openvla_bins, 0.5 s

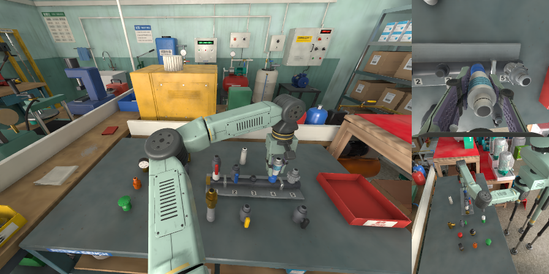R 265 120 569, 11 83 54, 99 -7 -10, 32. Base. Camera 515, 0 -84 -54

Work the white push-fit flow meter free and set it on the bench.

128 128 128 128 128 128 98 128 128 128
